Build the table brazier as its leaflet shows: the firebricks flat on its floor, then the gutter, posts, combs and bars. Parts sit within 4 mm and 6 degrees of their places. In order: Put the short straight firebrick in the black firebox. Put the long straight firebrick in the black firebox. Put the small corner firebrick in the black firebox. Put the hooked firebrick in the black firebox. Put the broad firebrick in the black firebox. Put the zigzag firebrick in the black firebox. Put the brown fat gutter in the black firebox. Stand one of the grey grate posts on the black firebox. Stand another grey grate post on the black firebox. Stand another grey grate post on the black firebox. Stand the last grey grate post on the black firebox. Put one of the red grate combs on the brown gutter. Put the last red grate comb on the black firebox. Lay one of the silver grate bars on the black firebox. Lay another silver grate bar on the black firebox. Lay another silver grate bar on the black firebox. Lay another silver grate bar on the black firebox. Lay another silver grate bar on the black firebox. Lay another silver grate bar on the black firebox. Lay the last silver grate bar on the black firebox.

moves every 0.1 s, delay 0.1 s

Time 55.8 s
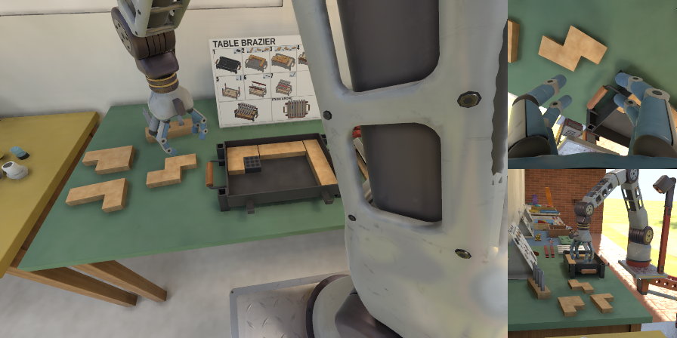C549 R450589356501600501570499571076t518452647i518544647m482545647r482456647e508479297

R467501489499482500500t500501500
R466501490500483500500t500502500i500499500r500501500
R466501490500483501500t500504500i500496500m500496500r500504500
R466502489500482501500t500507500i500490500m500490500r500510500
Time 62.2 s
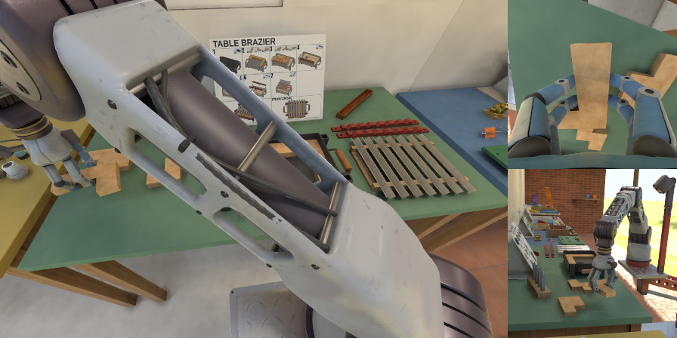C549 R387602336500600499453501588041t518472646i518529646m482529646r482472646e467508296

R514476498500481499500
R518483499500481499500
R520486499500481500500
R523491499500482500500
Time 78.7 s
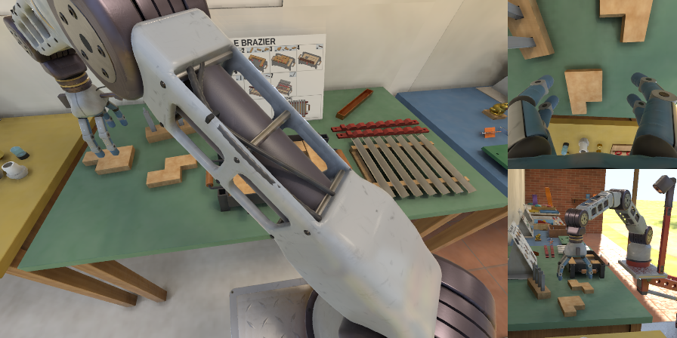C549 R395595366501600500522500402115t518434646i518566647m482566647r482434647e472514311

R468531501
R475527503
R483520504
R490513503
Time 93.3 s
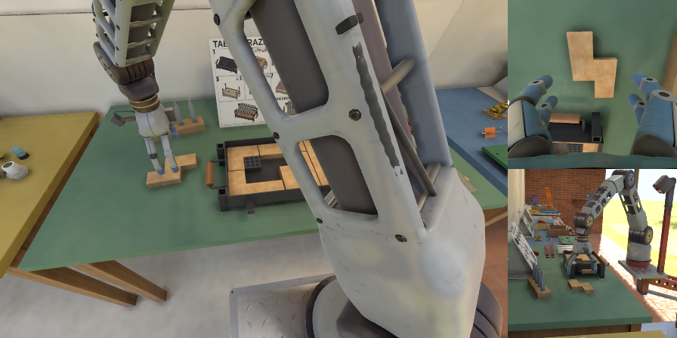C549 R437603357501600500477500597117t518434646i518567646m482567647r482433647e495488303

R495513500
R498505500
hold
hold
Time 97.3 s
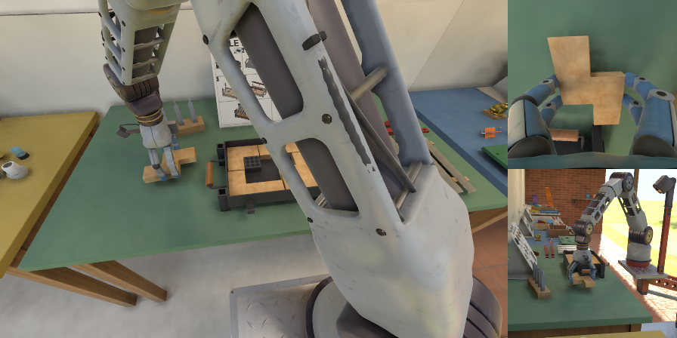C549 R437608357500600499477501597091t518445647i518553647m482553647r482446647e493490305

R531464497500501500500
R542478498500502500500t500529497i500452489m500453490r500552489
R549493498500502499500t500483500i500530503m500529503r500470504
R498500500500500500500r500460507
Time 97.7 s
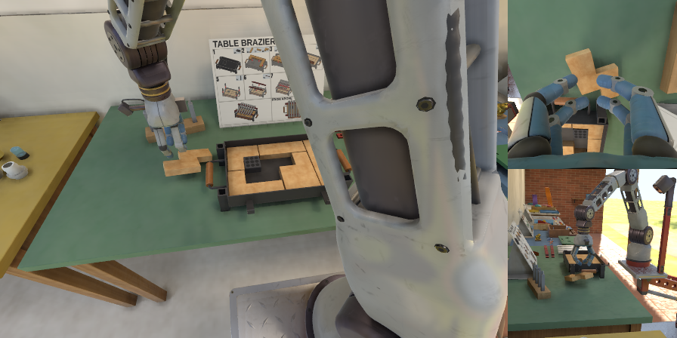C549 R449593356499600500479500598021t518473646i518510640m482511640r482491639e505480298

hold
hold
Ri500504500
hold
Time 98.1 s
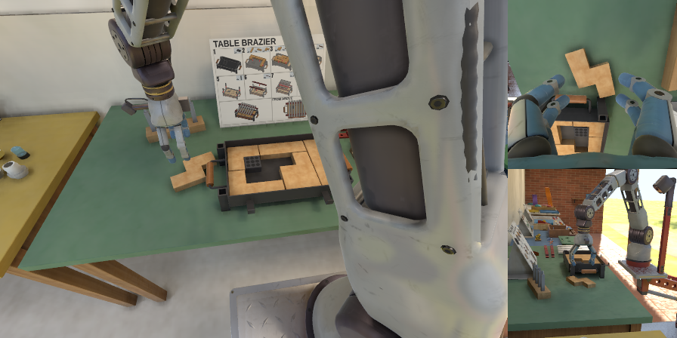C549 R449593356499600500479500598080t518451647i518548647m482548647r482452647e505480298

hold
R499504500500498500500t500497500i500503500m500504500r500496500
R499508499500495500500t500499500i500500499m500501500r500499500
R497515497500491500500t500497500i500503500m500503500r500497500
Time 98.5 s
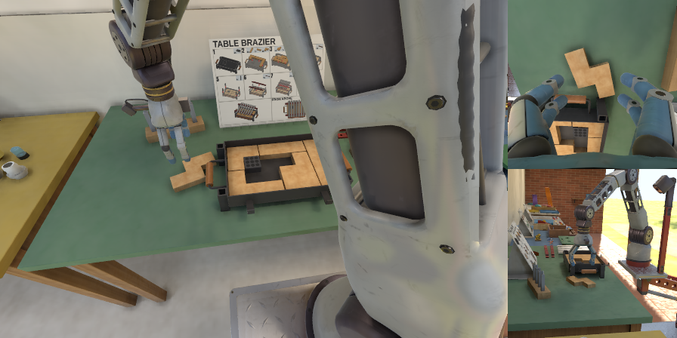C549 R448594356499600500477500597084t518450647i518550647m482550647r482449647e505481298

R496521496500486500500t500500499i500501500m500500499r500500501
R496526497500485500500t500497500i500504500m500504500r500497500
R497526498500487500500t500494500i500506500m500507500r500494500
R498521499500491500500t500490500i500509500m500510500r500491500
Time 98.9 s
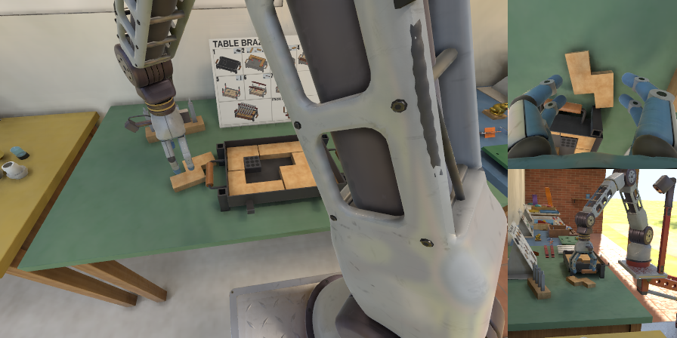C549 R447603354500600500460500591089t518447647i518553647m482553647r482448647e501483301

R500514499t500489500i500511500m500510500r500489500
R501507500t500491500i500509500m500508500r500491500
Rm500505500
R500500500t500499500
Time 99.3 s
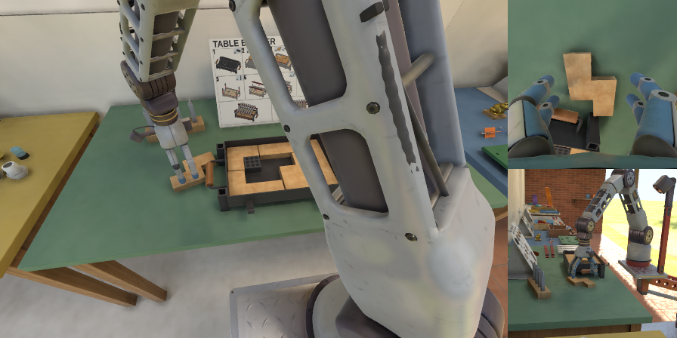C549 R447608354500600500454500589114t518434647i518565647m482564647r482435647e499486303

hold
hold
hold
R500503500
R501507500
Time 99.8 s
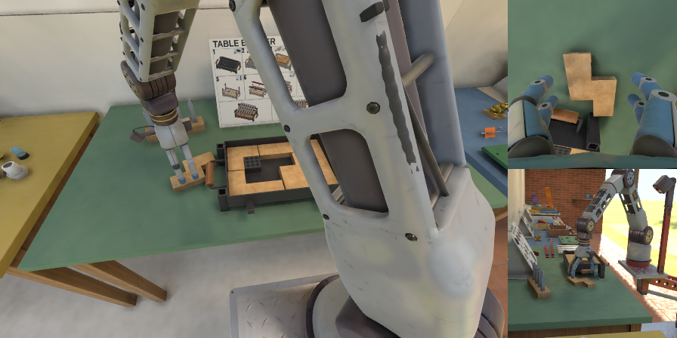C549 R447608354500600500454500589115t518434647i518566647m482566647r482434647e499486303

R501513500
R500517499
R500519499500500499500
R500518499
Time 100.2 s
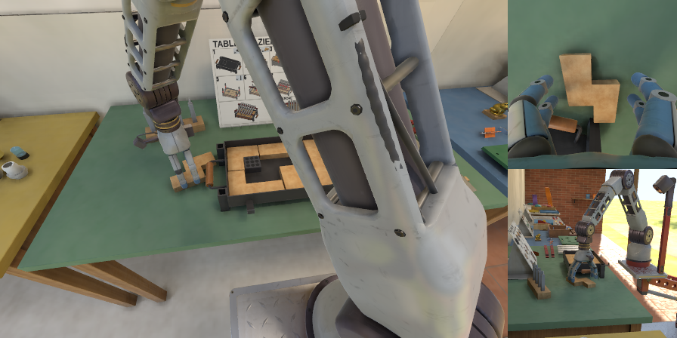C549 R447614354500600499455500589115t518434647i518566647m482566647r482434647e497488304

R500514500
R501510500
R501505500
hold
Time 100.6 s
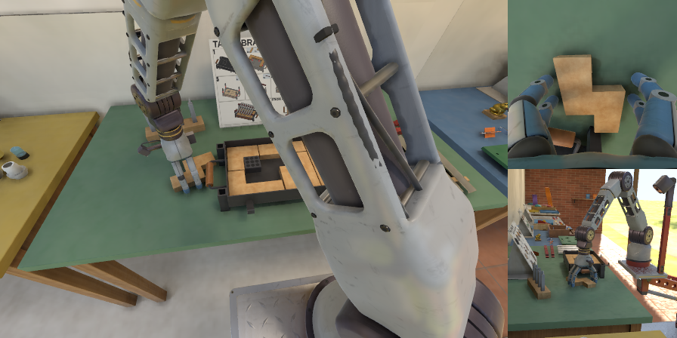C549 R447620354501600499454501589115t518434647i518566647m482566647r482434647e495490307

hold
R500500500
Rt500503500i500499500m500498500r500501500
Rt500506500i500495500m500495500r500504500
Rt500509500i500492500m500492500r500508500
Rt500509500i500490500m500490500r500510500
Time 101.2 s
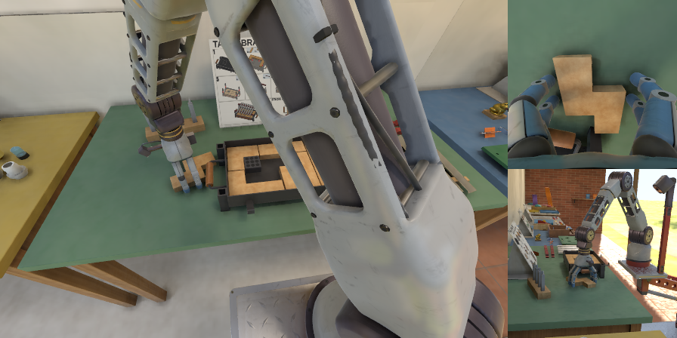C549 R447620354500600500454501589108t518439647i518562647m482562647r482437647e495490307

Ri500496500m500495500r500504500
Rt500498500i500496500m500496500r500504500
Rt500498501i500493501m500492501r500507501
Rt500512501i500474500m500473500r500525500
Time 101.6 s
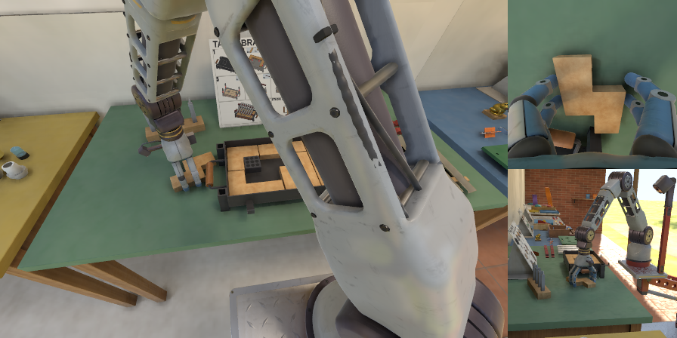C549 R447620354500600500454501589096t518443647i518555647m482557647r482444647e495490307

Rt500527500i500459495m500456495r500542495
R500500500501501500500t500525499i500464494m500455494r500542494
Rt500515499i500489498m500464497r500531497
Rt500504500i500513503m500472500r500517499
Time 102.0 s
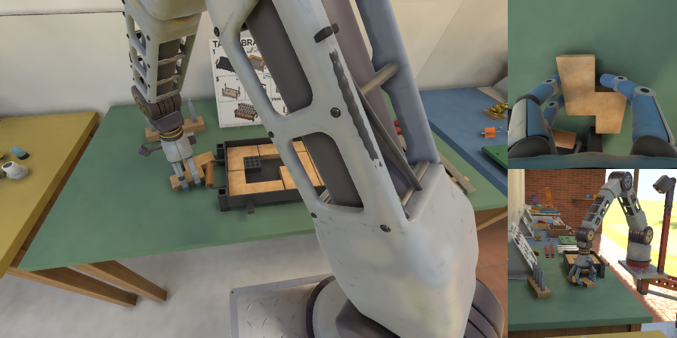C549 R448620354501600500455500589049t518451648i518516643m482559646r482451648e495490307

Rt500499500i500523505m500478501r500510500
Rt500496500i500522503m500483501r500506500
Rt500495500i500517501m500487501r500503500
Rt500495500i500512500m500490501r500501500
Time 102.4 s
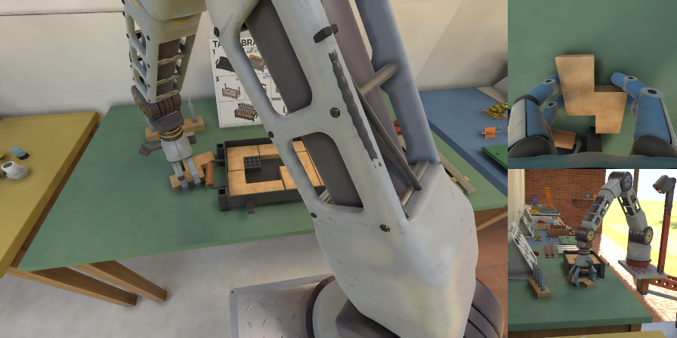C549 R447620354500600500455500589076t518447648i518539648m482558646r482448647e495490307

Rt500496499i500509499m500493500r500501500
R500500499t500501499i500508499m500496500r500500499
R498500499t500503499i500506499m500496500
R500500500m500495500r500501500
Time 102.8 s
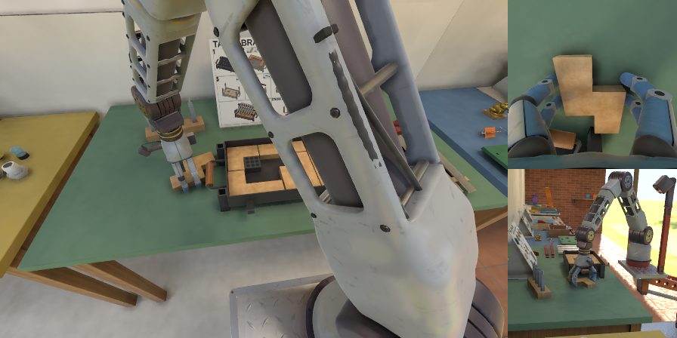C549 R447620354500600500455500589090t518445647i518551647m482557646r482445646e495490307

hold
Rm500494501r500502501
Rt500502500
Rm500493501r500503500
Rt500499500i500504500m500496501r500500501
Rt500494500i500507500m500500501r500495500
Rt500490500i500510500m500505501r500491500
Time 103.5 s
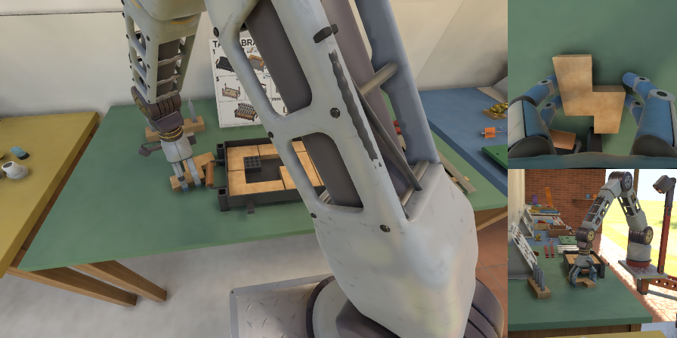C549 R447620354500600500455500589093t519445646i518554647m482556646r482445647e495490307

Rt500491500i500508500m500508501r500491500
Rm500507500
Rt500499500m500504499r500498500
hold
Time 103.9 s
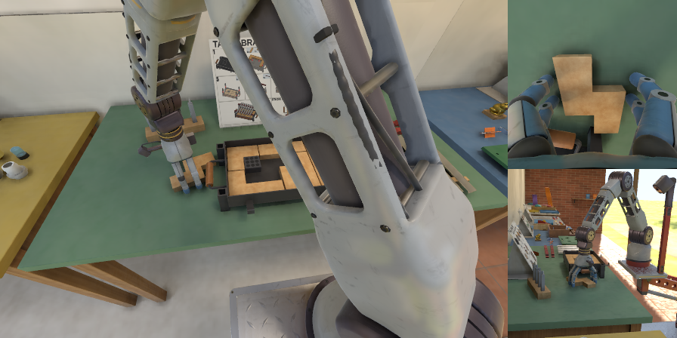C549 R447620354500600500455500589113t519435646i518564647m482564648r482435647e495490307

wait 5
Rt500504500i500499500m500497500r500502500
Rt500508500i500495500m500494500r500505500
Rt500510500i500492500m500491500r500508500
Rt500509500i500490500m500490500r500510500
Rt500507500i500490500m500495500r500511500
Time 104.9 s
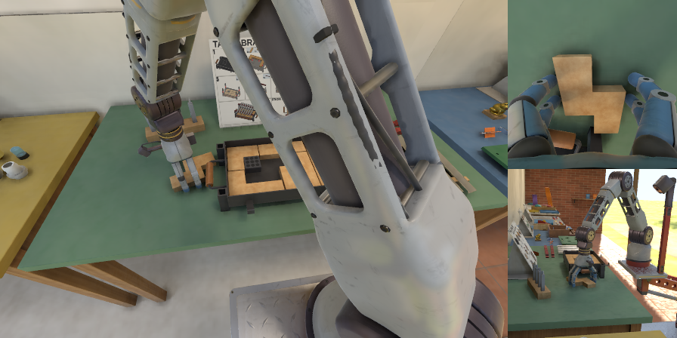C549 R447620354500600500455500589101t519443646i518560647m482559647r482440647e495490307

Rt500499500i500496499m500500501r500504499
Rt500492500i500496500r500499500
Rt500504501i500489500m500484501r500512501
Rt500520501i500471498m500465498r500532499
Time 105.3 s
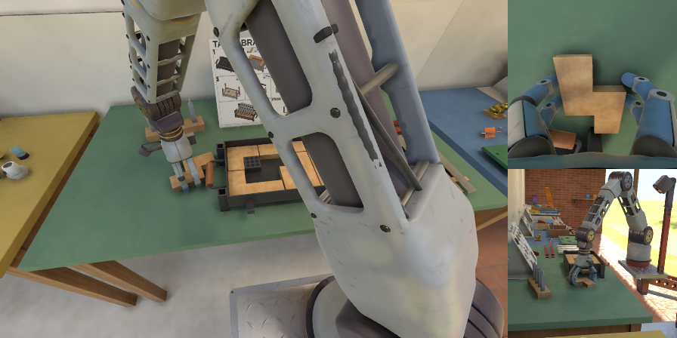C549 R447620354500600500455500589092t519443647i518551647m482558647r482445646e495490307

Rt500533497i500457491m500450491r500548491
Rt500527497i500467492r500547491
Rt500518499i500490498m500456495r500537495
Rt500507500i500514505m500464499r500522498
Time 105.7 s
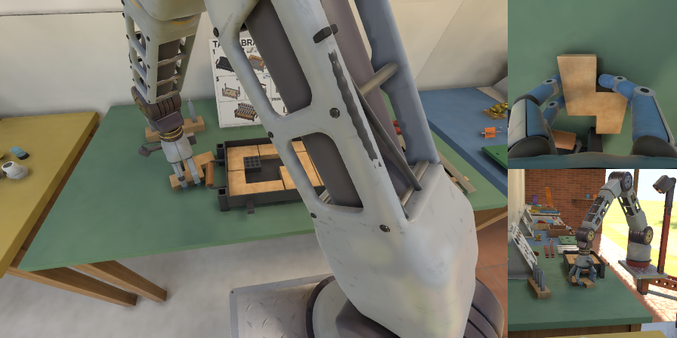C549 R447620354501600500455500589043t519454647i518513641m482560646r482453647e495490307

Rt500501501i500522506m500472501r500514500
Rt500498500i500523504m500479501r500509500
R499499500t500495500i500520501m500485501r500503500
R497499498t500495500i500515500m500488501r500501500
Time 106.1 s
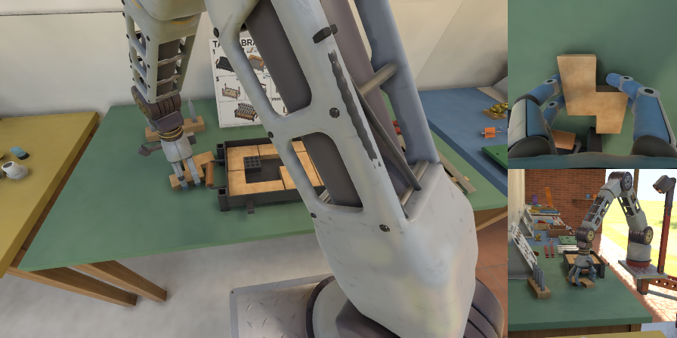C549 R447620354500600500455500589065t519451648i518532647m482560646r482451647e495490307

R494499497t500495500i500511500m500491501r500501500
R492499496
R491499496t500502500i500498500m500489501r500509501
R492499496t500508500i500489499m500481500r500517500
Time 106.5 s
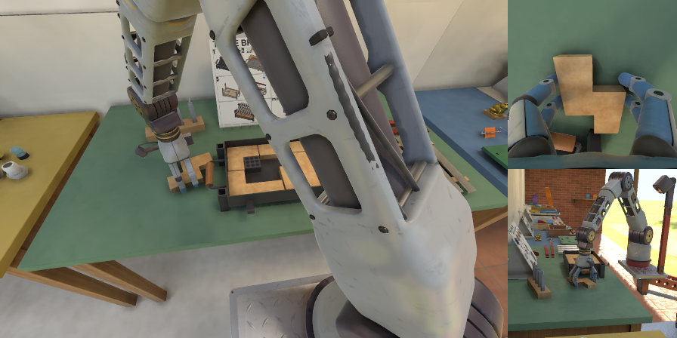C549 R445620353501600500455500589087t519444647i518548647m482556647r482446647e493491306

R494499497t500516500i500478498m500471499r500528499
Rt500519500i500475497m500463497r500534497
Rt500515500i500486498m500466498r500530498
Rt499508500i500501501m500472500r500522499
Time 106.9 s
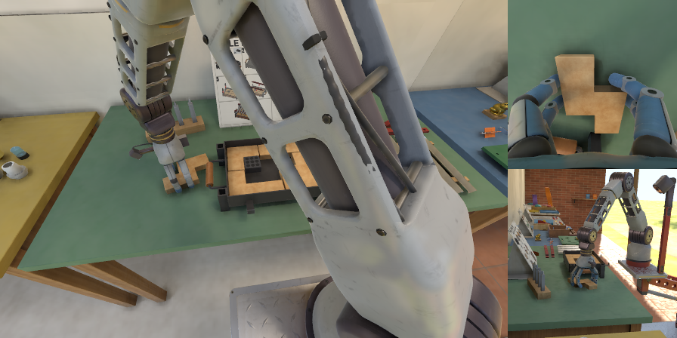C549 R443620352501600500455500589062t519450648i518528645m482557646r482449647e492491306

Rt499501500i500513503m500478501r500513500
Rt500498500i500517502m500483501r500508500
Rt500496500i500516501m500487501r500505500
R500499500t500496500i500513500m500490501r500503500
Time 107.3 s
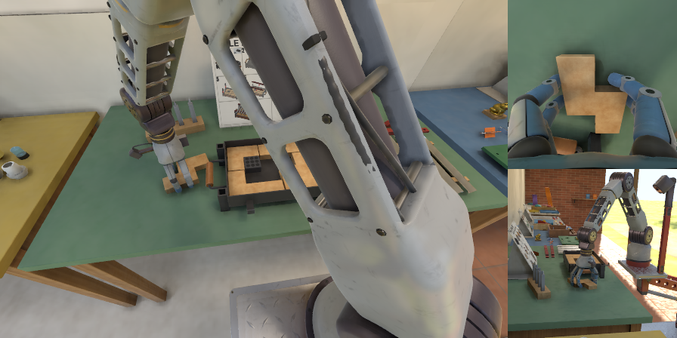C549 R443620352500600500455500589069t518449648i518534647m482558646r482449647e492491306

Rt500497500i500509500m500492501r500502500
Rt500501500i500502500m500489501r500507501
R500499500t500506500i500493499m500483500r500514500
Rt500513500i500482498m500473499r500524499
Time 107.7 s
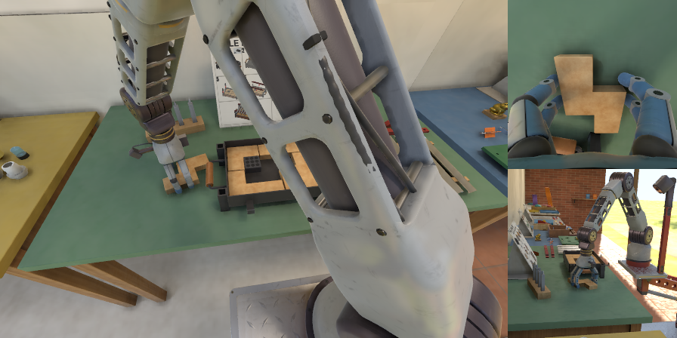C549 R443620352500600500455500589085t519445648i518546647m482557647r482446647e492491306

Rt500515500i500478497m500468498r500530498
Rt500506500i500496500m500485501r500513500
Rt500497500i500514501m500499500r500498500
Rt500496500i500518502m500499500r500497500
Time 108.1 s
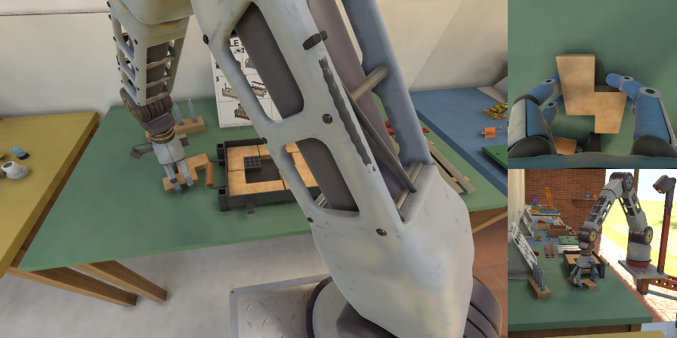C549 R443620352500600500455500589062t519450648i518528645m482558646r482449647e492491306

Rt500496500m500499500r500497500
Rt500497500i500506500m500500501r500498500
Rt500497500i500504500m500501501r500497500
Rt500494500i500507500m500505501r500494500
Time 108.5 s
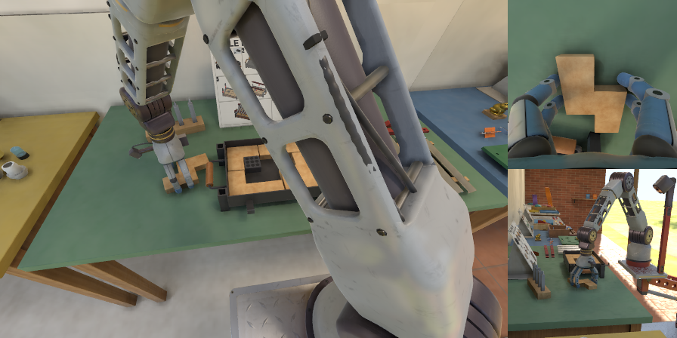C549 R443619352500600500455500589084t519445648i518545647m482559646r482446647e492491305

Rt500492499i500514500m500508500r500491500
Rt500492499i500516499m500508499r500491499
Ri500512499m500504499
Rm500501500r500498500
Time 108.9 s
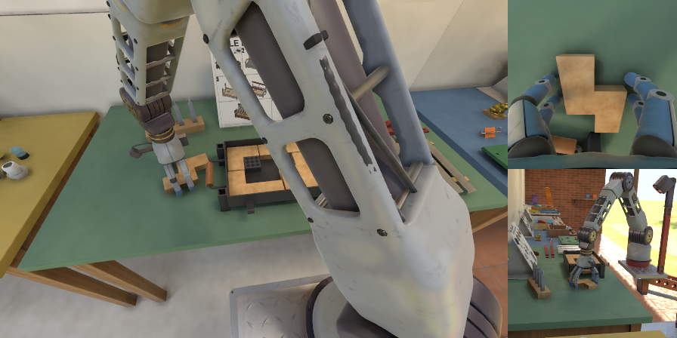C549 R443619352500600500455500589106t519437647i518559647m482567647r482437647e492491305

Rm500498500
Rm500497500
hold
Rt500501500
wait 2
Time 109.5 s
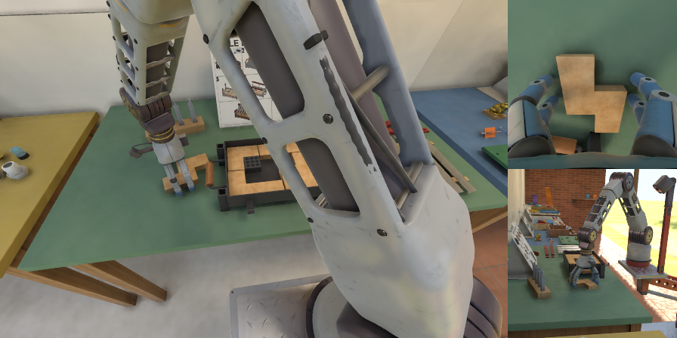C549 R443619352500600500455500589113t519435647i518565647m482565647r482435647e492491305

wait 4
R502501502
R505502503500501500500
R507502505
R508501505499502500500
R508501505
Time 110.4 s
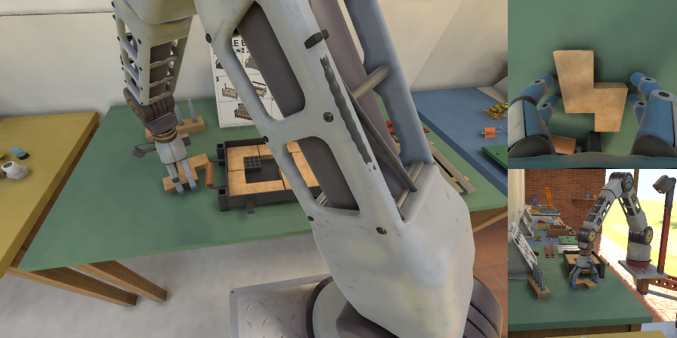C549 R444620353500600500456500590113t519435647i518565647m482565647r482435647e493491306

R506501504
R503501502
hold
hold
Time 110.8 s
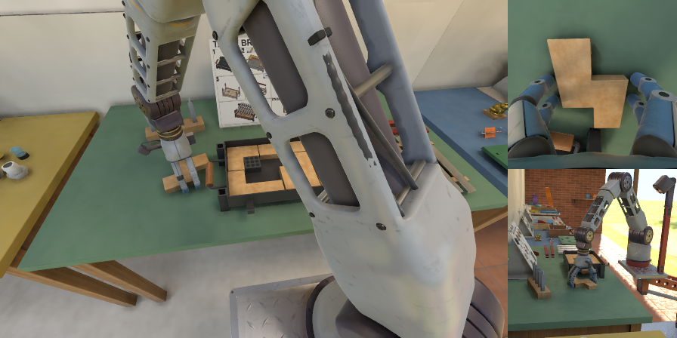C549 R447620355500600499457501590113t519435647i518565647m482565647r482435647e494491307

hold
R501500500t500502500i500498500m500498500r500502500
R502499501t500505501i500492502m500492502r500507502
Rt500501500i500499500m500499500r500500499
Rt500502499i500498499m500497499r500502499
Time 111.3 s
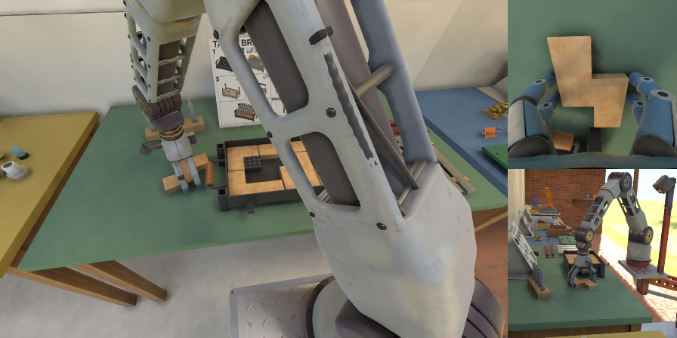C549 R447620355500600499457501590106t519438647i518561648m482561647r482438648e494491308

Rt500505499i500496499m500495499r500504499
Rt500508500i500492500m500492500r500508500
Rt500510500i500490500m500490500r500510500
Rt500508500i500499500m500499500r500510500
Rt500500501i500493501m500492501r500507501
